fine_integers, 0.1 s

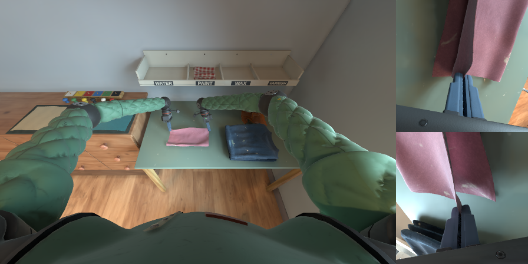R 796 -86 804, -50 -27 -82, 85 0 -52, 2. L 795 223 804, -52 -11 -85, -85 0 52, 2. Base. Head 0 52. Camera 144 3 1620, 61 0 -79, 0 -100 0
79632,-8641,80422,-19228,-20703,8349,175,79509,22321,80427,19013,-18428,-4267,170,0,0,0,5,9057

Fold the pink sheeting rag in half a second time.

80600,-8640,79524,-19072,-20741,8455,38,80265,22291,79606,18979,-18350,-4352,0,-2,-7,-1,5,9052
